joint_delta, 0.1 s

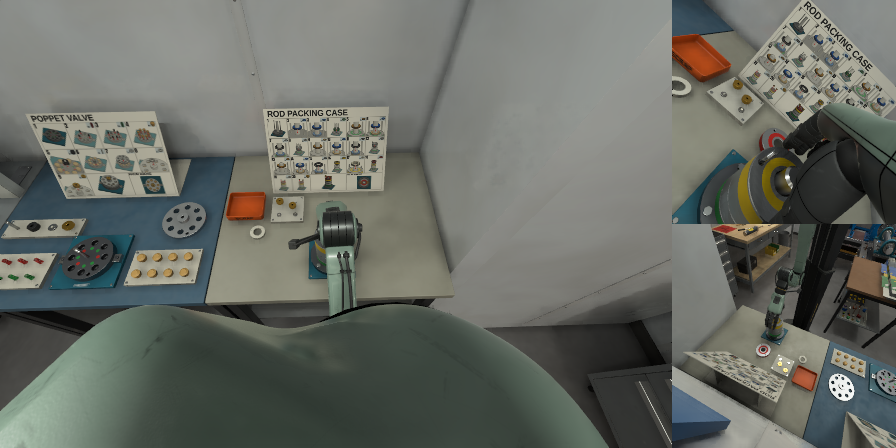R joints -39 -2 128 -1 -89 -4, 419 289 156, 2 -4 -100, 75 66 -1, 114, tips 19 -11 148, 27 120 151, 5 124 150, -16 124 146. Torso joints 762. Base. Head 34 58. Camera 87 39 878, 44 30 -85, 56 -83 0

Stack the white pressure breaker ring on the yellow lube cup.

R500523528500449500501t500500500i500504499m500500500r500500500 B500500500 E499500
